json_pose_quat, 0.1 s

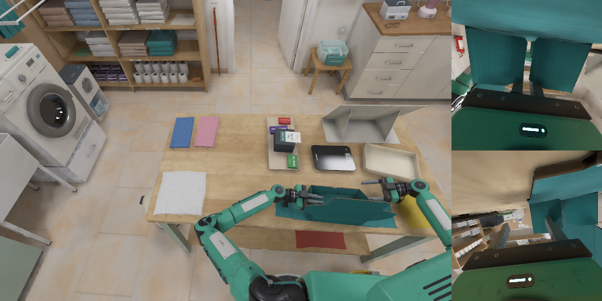R 586 -285 928, 5 95 -31, -100 6 0, 77. L 513 -44 954, -5 -99 -13, 100 -6 6, 14. Base. Camera 53 326 1988, 58 8 -81, 7 -100 -5
{"right": {"position": [0.586, -0.285, 0.928], "rotation": [0.428, -0.556, 0.587, 0.403], "gripper": 0.077}, "left": {"position": [0.513, -0.044, 0.954], "rotation": [0.467, 0.560, 0.501, -0.467], "gripper": 0.014}, "base": [0.000, 0.000, 0.000]}

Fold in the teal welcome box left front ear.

{"right": {"position": [0.581, -0.269, 0.927], "rotation": [0.426, -0.556, 0.588, 0.405], "gripper": 0.081}, "left": {"position": [0.513, -0.043, 0.946], "rotation": [0.467, 0.556, 0.502, -0.470], "gripper": 0.017}}
